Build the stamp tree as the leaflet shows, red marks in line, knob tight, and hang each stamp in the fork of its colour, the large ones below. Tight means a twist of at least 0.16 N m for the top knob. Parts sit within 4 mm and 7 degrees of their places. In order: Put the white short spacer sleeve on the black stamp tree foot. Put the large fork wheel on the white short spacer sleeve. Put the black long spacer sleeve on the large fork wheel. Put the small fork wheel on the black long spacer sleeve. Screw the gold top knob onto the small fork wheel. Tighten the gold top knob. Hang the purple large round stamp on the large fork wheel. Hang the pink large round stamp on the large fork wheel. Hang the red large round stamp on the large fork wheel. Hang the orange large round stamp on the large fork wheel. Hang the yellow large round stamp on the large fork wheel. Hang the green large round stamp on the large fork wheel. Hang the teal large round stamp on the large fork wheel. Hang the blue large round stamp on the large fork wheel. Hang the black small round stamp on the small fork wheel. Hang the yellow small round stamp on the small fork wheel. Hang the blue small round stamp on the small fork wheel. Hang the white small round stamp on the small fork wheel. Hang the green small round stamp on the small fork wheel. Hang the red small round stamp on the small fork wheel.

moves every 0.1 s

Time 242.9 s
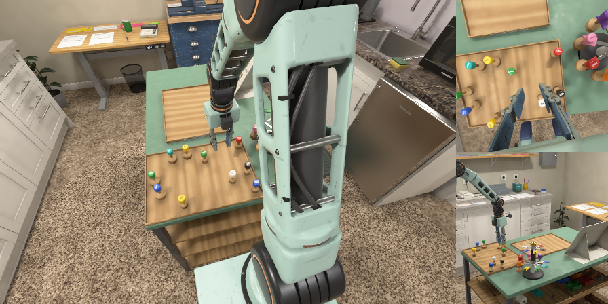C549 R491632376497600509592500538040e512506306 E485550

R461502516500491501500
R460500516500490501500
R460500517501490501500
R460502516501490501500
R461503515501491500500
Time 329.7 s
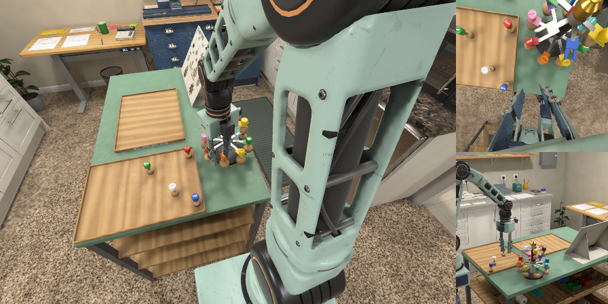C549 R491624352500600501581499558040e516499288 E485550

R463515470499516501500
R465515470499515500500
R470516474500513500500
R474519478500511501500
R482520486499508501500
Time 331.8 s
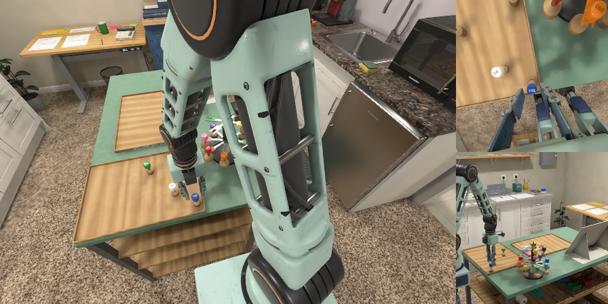C549 R470650335500600500595500531040e500506300 E485550

R500512499
R500508500
hold
hold
R500500500500500500481
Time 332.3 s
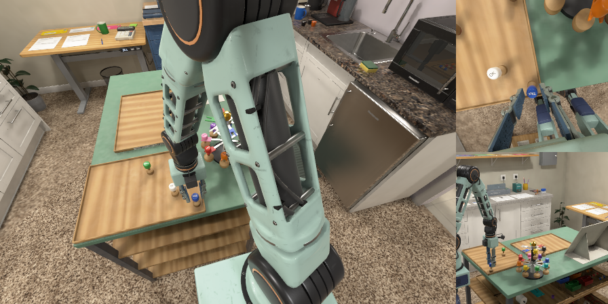C549 R470654335500600500595500531040e498508303 E485550

hold
hold
hold
hold
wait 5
R500493500
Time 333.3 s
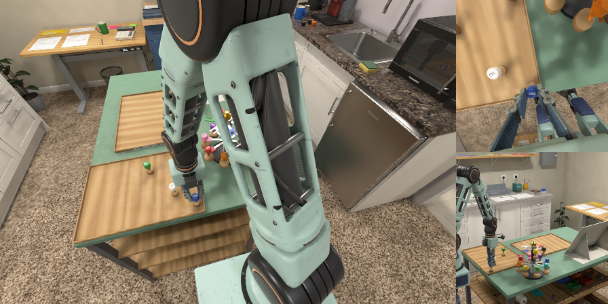C549 R470654335500600500595500531025e498508303 E485550

R500485499
R501477498
R502471499
R504464502
R508461507
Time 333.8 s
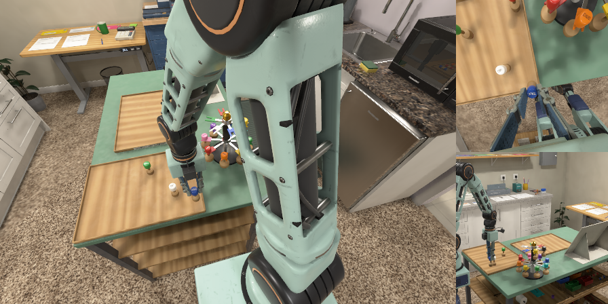C549 R471641335499600500595500531025e506502293 E485550

R518469514
R528478522
R533482526
R534482527
R533483528
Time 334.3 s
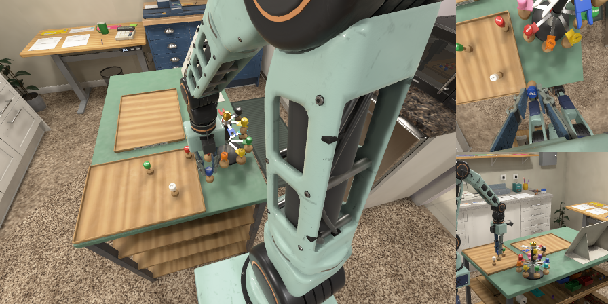C549 R485627346499600500595501531025e514499288 E485550

R533484529
R534484529
R532485526
R529486524501500499500
R524488523
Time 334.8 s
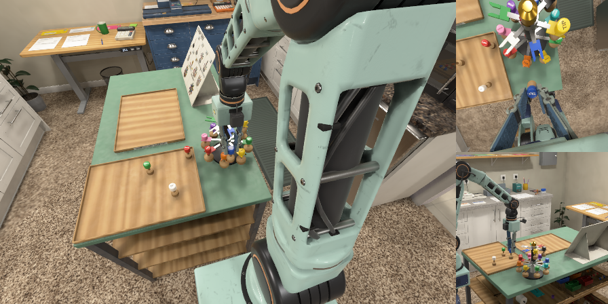C549 R502619361499600500595501531025e518500290 E485550

R515493522
R505498522
R499500519
R497501515
R498501511
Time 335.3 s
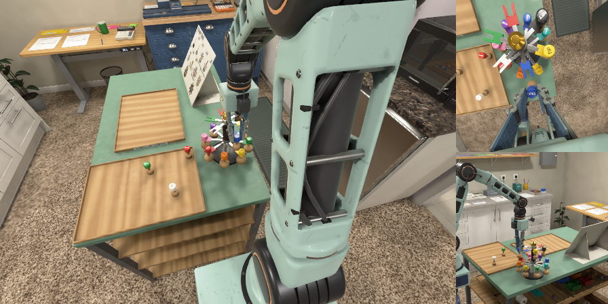C549 R506617372500600500595500531025e517502298 E485550

R498500509e495502506
R499500505
R499500503
R500500501
hold
